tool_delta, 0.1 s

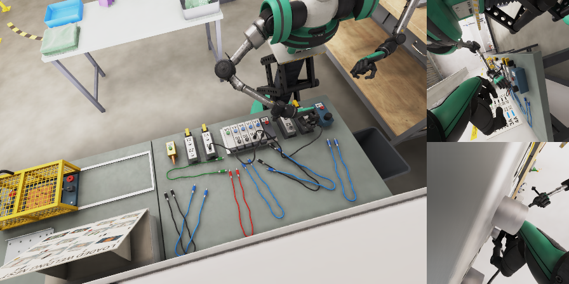R 433 916 530, 64 31 -70, 72 8 69, 3, tips 19 34 106, 20 57 108, 6 46 62, -10 43 55, -22 42 50. L 663 825 733, -21 42 -88, 97 0 -24, 12, tips 17 -28 106, 17 -66 108, 6 -44 74, -10 -40 66, -21 -39 59. Base. Camera 992, -8 89 45, 100 9 0

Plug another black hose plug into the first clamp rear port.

R501501495500500500497t501509496i501492496m500500500r500499500l500500500 L500500500500500500501t500500500i500500500m500500500r500499500l500500499
